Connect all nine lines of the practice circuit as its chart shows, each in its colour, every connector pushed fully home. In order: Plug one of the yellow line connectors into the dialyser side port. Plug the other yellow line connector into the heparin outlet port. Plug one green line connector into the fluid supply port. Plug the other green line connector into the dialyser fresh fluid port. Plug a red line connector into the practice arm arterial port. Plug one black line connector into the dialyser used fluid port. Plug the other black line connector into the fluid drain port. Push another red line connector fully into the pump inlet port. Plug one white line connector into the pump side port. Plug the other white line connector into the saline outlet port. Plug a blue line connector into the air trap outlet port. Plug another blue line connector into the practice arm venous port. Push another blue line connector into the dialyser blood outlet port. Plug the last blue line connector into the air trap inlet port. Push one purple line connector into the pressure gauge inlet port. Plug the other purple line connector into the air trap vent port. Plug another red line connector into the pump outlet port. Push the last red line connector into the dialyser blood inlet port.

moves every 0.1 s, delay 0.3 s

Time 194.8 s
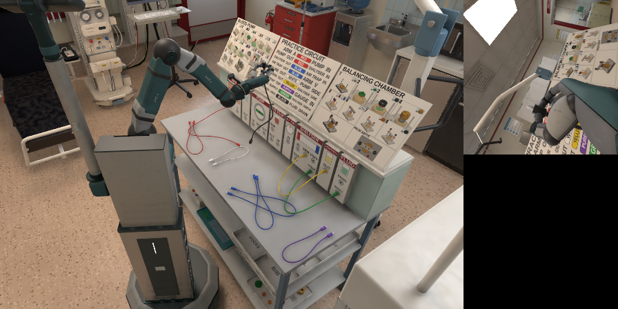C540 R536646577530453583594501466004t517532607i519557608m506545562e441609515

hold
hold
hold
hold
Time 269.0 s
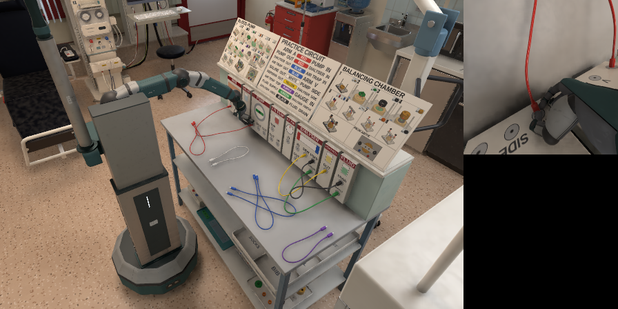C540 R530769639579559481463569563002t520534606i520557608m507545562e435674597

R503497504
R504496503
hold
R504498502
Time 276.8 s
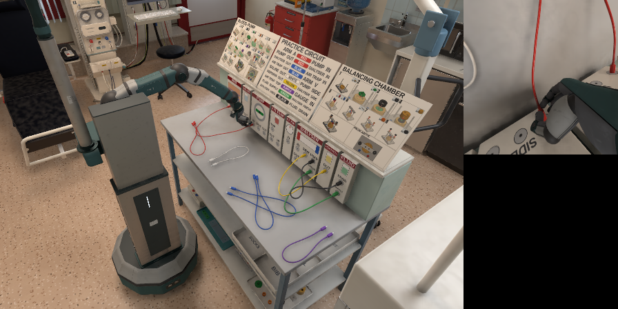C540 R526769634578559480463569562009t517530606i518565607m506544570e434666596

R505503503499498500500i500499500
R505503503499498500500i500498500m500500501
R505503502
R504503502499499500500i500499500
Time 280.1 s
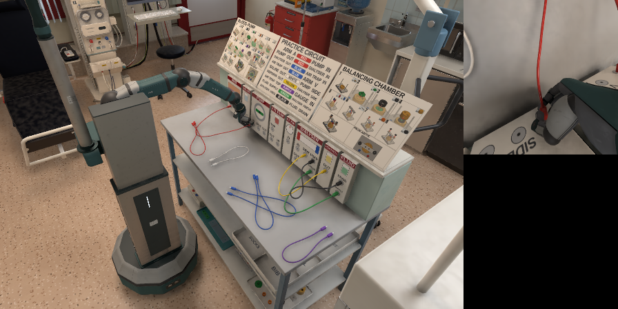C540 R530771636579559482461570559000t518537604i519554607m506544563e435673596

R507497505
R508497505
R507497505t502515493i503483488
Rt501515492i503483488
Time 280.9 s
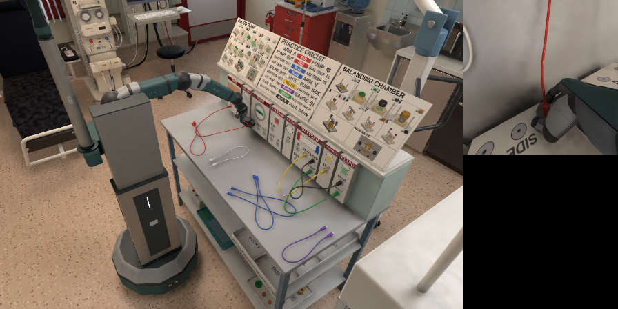C540 R532772636579559482461570559000t520540604i520550606m506545562e436676596

R499496502t498497500i499506499m500499507
Rt498488502i498517500m500499510
R499495502t498487502i498518500
R498496501t498488500i498516500m500500505
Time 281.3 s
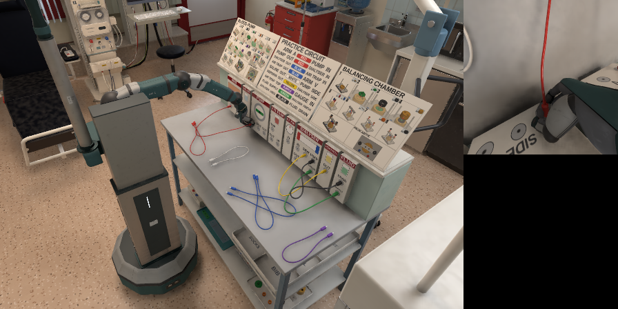C540 R532772636579558482461570559000t519540604i519551607m506544565e435675596

R498500498t499494501i499506501m500500503
R500501497i500500501
Rt500500501
hold
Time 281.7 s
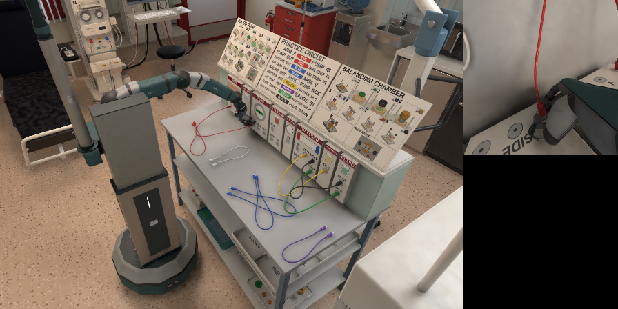C540 R531771637579558482461570559016t517526606i517570607m506543573e435674596

hold
R493495500t499494500i499506500
R485490500500499500500t498486506i498513507
R478484495t497485508
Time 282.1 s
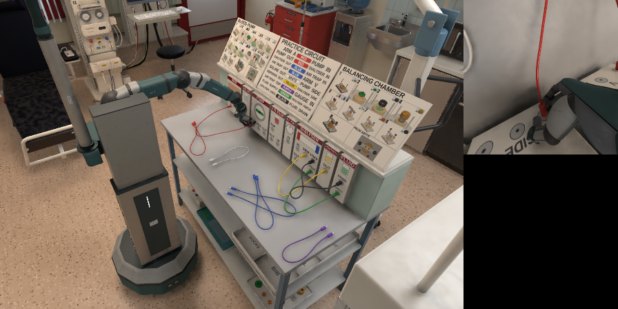C540 R531771636579558482461571559015t517526607i517568608m506543574e435674596

R473479489i499510506
R469473484
R465471482500501500500t499498501
R460472488502502500500t500499501
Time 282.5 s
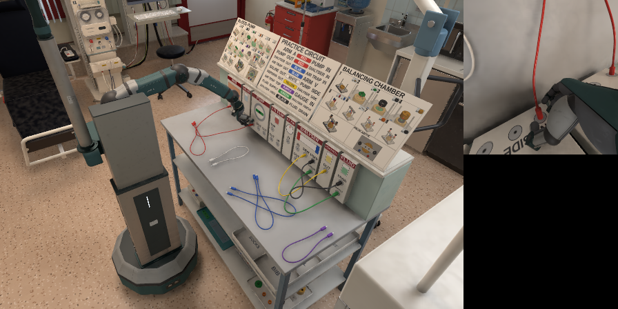C540 R524766635580558483461571559034t515513613i515580614m506543574e432659595

R456476498503502500500t501500501
R454481509505502500500
R454484517506502500500t501500500
R454484521507501500500
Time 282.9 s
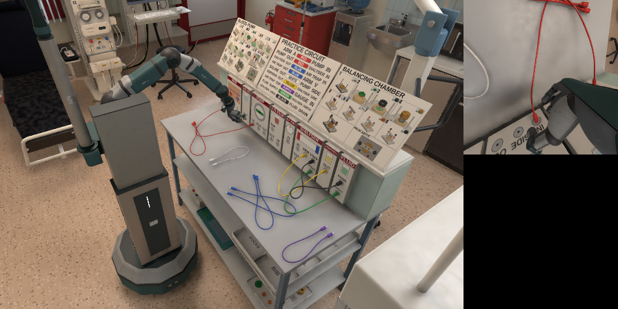C540 R509754629580558483463569561039t514509615i515584616m506543574e422639592

R453484522507501500500
R452486522507501500500
R452489522507500501500
R456490521507500501500
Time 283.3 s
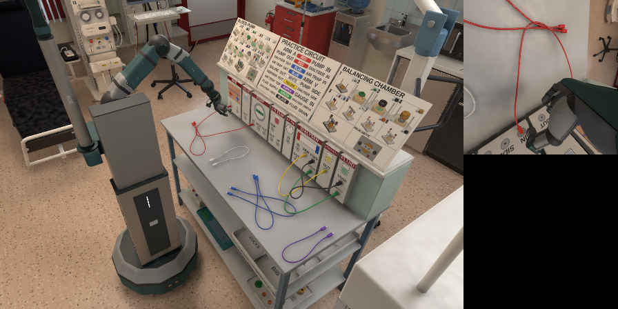C540 R486746637580559488465563569039t515510615i515584616m506543574e411627594

R463491519506500501500
R478495512
hold
R499500502500500500500
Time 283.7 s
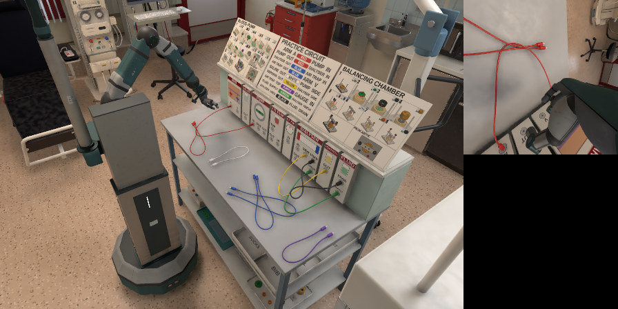C540 R470742645580560493464556575039t515510615i515584616m506543574e401621594

hold
R499500500
B495500500
B487500500
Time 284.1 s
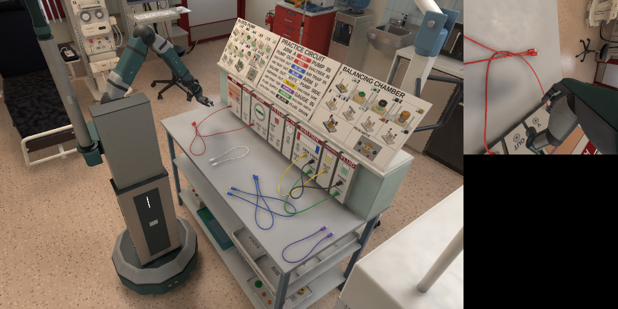C540 R466741647579561494464554576039t515510615i515584616m506543574e400620595

B477500500
B468500500
B459500500
B452500499
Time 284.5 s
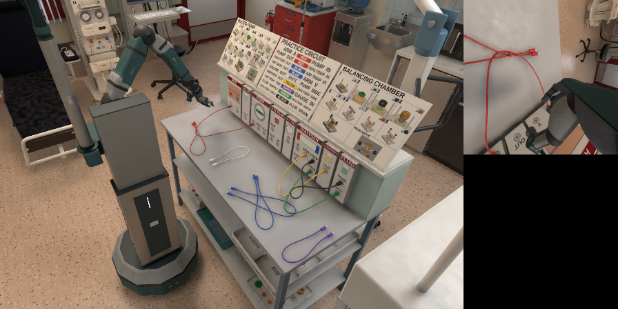C540 R469741643579561494464555576039t515510615i515584616m506543574e402620590

B445500499
B439500500
B435500500
B431500500
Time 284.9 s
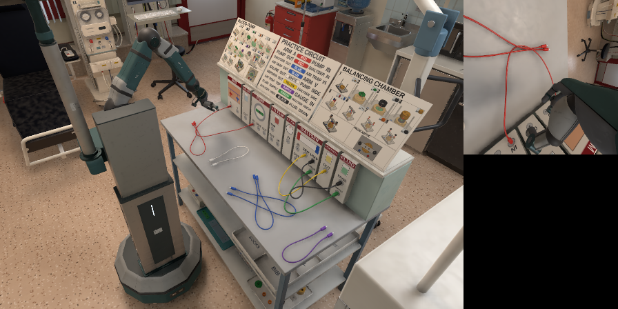C540 R480741626579561494464555576039t515510615i515584616m506543574e413620574

B430500500
B429500500
B430500500
B432500500
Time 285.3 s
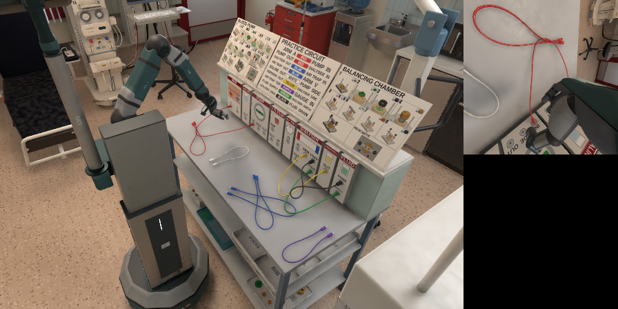C540 R495741601579561494464554576039t515510615i515584616m506543574e429620549

B436500500
B441500500
B447500500
B453500500
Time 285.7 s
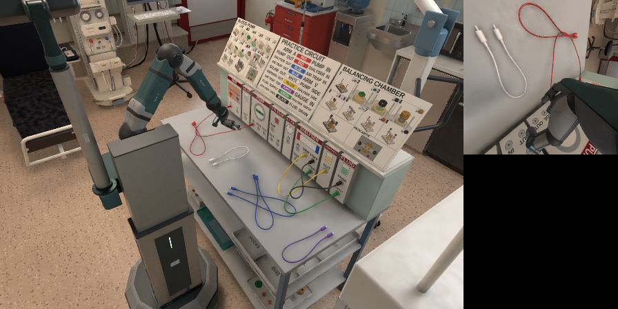C540 R509741580579561494464554576039t515510615i515584616m506543574e445620525

B461500500
B470500500
B480500500
B489500500
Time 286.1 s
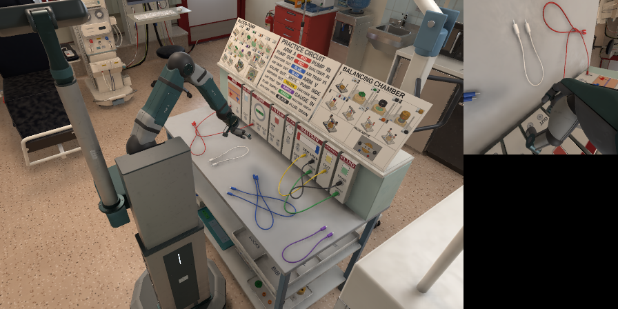C540 R521741561579561494464554576039t515510615i515584616m506543574e456620508

hold
hold
hold
hold
